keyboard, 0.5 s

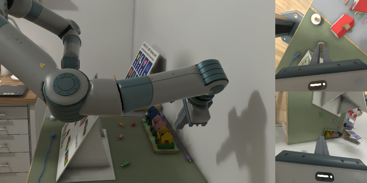R 147 391 949, -15 76 64, -17 -65 74, 0. L -276 583 1418, 0 100 0, 59 0 81, 11. Base. Camera 1412, 1 29 96, 100 -5 0

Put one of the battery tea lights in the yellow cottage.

L> d1 r14 x2
